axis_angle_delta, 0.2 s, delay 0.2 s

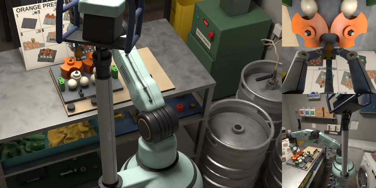R 640 101 122, 0 0 -100, 50 86 0, 23, tips 0 -19 146, 15 9 146, -19 11 146. Base. Camera -1016 544 1444, 66 -31 -69, -39 -92 4

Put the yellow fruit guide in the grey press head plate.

position: 0.0 0.0 -0.2; rotation: -0.02 -0.75 0.67 0.8; gripper: 0.8; thumb: -0.1 0.9 -0.4; index: -1.2 -0.5 -0.6; middle: 1.5 -0.9 -0.8
